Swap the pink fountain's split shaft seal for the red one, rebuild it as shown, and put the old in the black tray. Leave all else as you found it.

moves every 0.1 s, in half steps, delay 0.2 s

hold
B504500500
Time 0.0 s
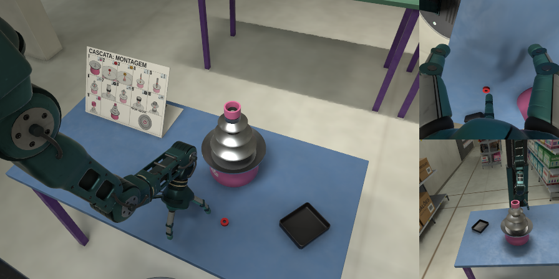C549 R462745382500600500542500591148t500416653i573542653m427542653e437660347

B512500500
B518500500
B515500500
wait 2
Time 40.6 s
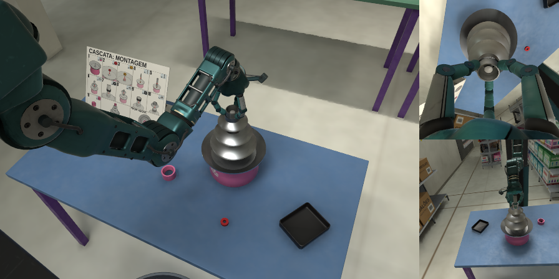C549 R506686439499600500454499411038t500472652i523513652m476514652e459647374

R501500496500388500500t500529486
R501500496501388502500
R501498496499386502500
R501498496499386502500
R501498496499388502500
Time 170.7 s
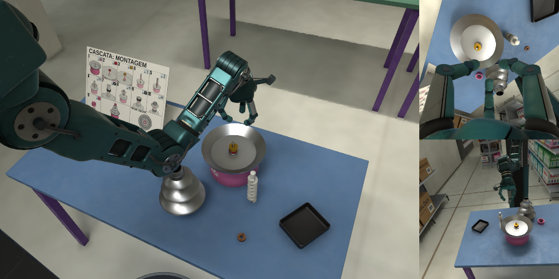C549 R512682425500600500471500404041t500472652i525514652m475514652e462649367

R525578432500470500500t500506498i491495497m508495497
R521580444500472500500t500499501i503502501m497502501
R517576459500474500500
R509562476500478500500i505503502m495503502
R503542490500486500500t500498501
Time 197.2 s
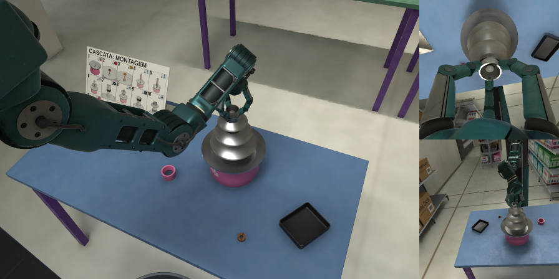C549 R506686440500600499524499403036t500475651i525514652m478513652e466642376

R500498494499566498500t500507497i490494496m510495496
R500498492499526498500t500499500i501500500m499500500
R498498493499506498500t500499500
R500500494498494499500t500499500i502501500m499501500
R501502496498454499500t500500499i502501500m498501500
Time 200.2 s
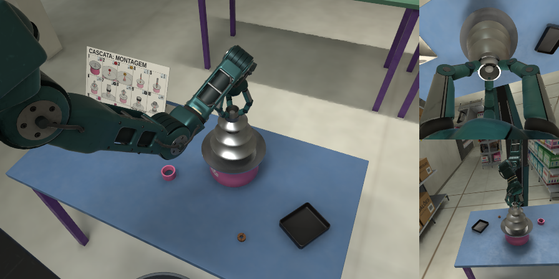C549 R506686440500600499511499401036t500474651i524514651m478512651e465643375

R499496496501540498500t500499500i500500501m500500501
Ri501500500m499500500
R501498496498502499500t500499499i501501499m499501499
R501500496498472499500t500499499i501501499m499501499
R501500496498428499500t500498500i503502500m498501500
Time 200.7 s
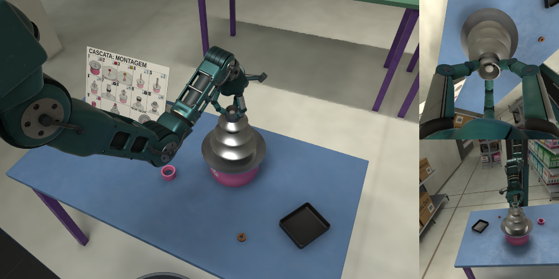C549 R506686440499600500454500411040t500471652i525515653m477513652e459647374

R501500498500398500500t500495501i505503501m493504501
R501500498500388500500t500494501m493504501
R500500500500388500500i504502501
R502500501500388500500t500498500i502501500
R501500502499386502500
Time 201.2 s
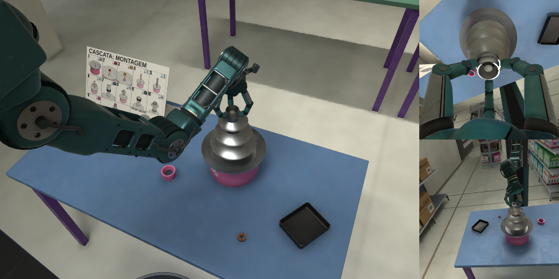C549 R506686439501600499518499402051t500466652i529517652m472516652e465643375

R501498502499386502500i499500500
R499498502501390502500t500505500i494497500m505497500
R500498500499396502500t500511500i490494500m510495500
R500498500500418500500t500511500
R498498501500458500500t500504500i499500500m504498500
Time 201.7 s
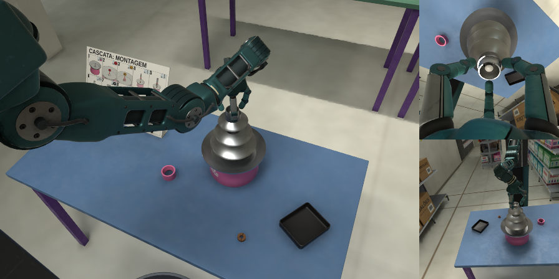C549 R506686439501600500594499466054t500464652i530517652m469518652e477627386

R498500499500488500500i498499499
R499500498t500509496i485491493m512493494
R501500498500500500500t500519492i474485487m523487488
Rt500523490i469482482m528484484
Rt500524488i467481479m530483482
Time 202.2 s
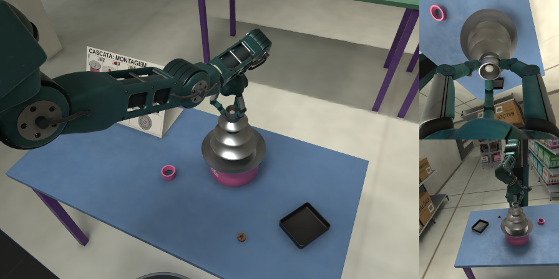C549 R506685439501600500600499503040t500472652i525515653m476514652e479617391

R500500500500520500500t500525488i466481479m530483481
R500500500500562500500t500518492i473485486m523487488
R501500498500594500500t500519491i472484484m525486486
R501500498500608500500t500521490i471483483m526485485
R501500498500612500500t500524489i467481480m529483482
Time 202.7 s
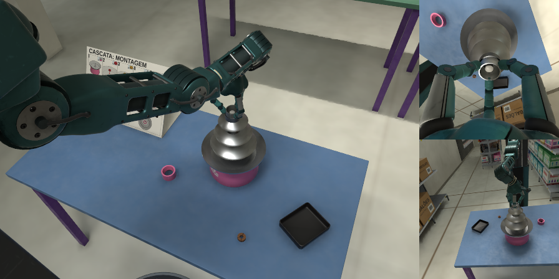C549 R506686440501600500599499483036t500474651i524514652m478513651e478622389

R501500498500614500500t500526487i465480477m532482479
R501500496500612500500
R501500496501612498500
R501500496501614498500
R499500496501614498500
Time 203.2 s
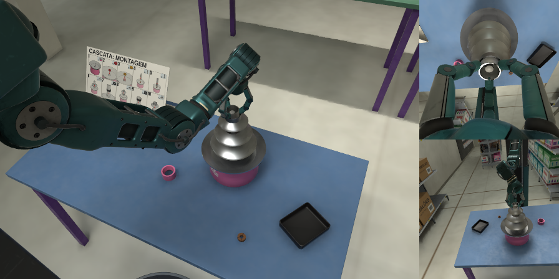C549 R506686440500600499538499407036t500474651i524514652m478513651e468640377

R499498496501596498500t500516493i477487488m520488489
R499498496500554500500t500503499i496498499m504498499
Rt500499500i501500500m499500500
R500500494t500499500i501501500m499501500
R500500494499484498500t500499500i501501500m499501500
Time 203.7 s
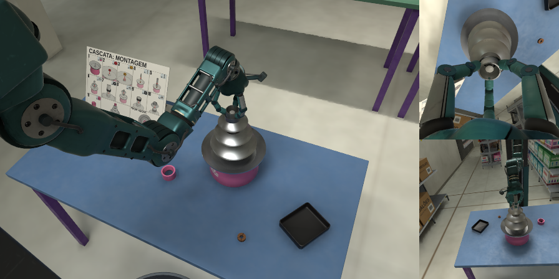C549 R506686440499600500455500411037t500474652i524514652m478513651e459647374

R499502496498442499500t500499500i502501500m498501500
R501502498498404499500t500494499i506503500m494504500
R502502499500388500500t500494499m493504500
R502500499500386500500t500494500
R502498501500386500500t500498501m497502501
